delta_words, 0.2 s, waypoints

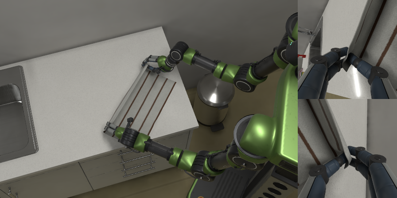R -27 1881 1095, -82 50 28, -34 -81 48, 0, tips 0 -3 146, 12 6 148, -12 4 147. L -202 1881 753, -68 50 54, 58 81 -2, 0, tips 0 6 146, 12 -4 148, -12 -2 147. Camera 1951, -1 90 43, 100 1 0

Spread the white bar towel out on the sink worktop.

R right 40 up 1 near 22 tipright 1t500523486i500481490m500483491 L right 37 up 1 near 20 tipright 1t500478487i500520490m500518491
